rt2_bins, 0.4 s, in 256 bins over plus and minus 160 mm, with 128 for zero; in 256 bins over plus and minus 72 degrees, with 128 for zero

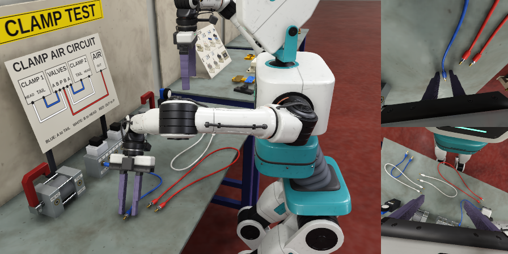R 369 -40 312, 0 0 -100, 0 100 0, 128. L 510 306 17, 2 53 -85, -100 4 0, 30. Base. Camera 177 1015 677, 16 -87 -46, -99 -16 -4

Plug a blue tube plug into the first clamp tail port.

0 128 128 128 128 128 128 0 128 128 128 128 128 128 255 128 128 128
